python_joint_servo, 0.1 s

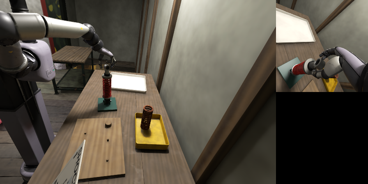R joints 147 41 57 114 -74 -55 43, 460 -40 273, -2 -1 -100, 91 41 -2, 48, tips 13 9 104, 20 70 105, 5 70 105, -9 34 55. Torso joints 753. Base. Camera 572 -757 539, 10 86 -50, 99 -5 12
arm.servo_j([2.561, 0.720, 0.991, 1.996, -1.285, -0.960, 0.746])
arm.gripper.move(0.048)
arm.move_thumb(0.013, 0.009, 0.104)
arm.move_index(0.020, 0.070, 0.105)
arm.move_middle(0.005, 0.070, 0.105)
arm.move_ring(-0.009, 0.034, 0.055)
torso.move(0.753)
base.move(0.000, 0.000, 0.000)

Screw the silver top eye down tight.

arm.servo_j([2.300, 0.829, 1.199, 1.823, -0.950, -1.010, -0.197])
arm.move_index(0.020, 0.070, 0.106)
